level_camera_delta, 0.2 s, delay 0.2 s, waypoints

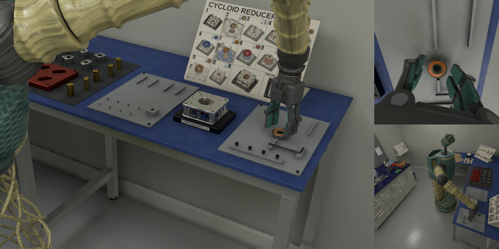R 309 686 1208, 0 100 0, 67 0 -75, 58. Base. Camera 722, 2 50 87, 100 -5 0

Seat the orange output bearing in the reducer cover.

R500505499500501500500 B500500500
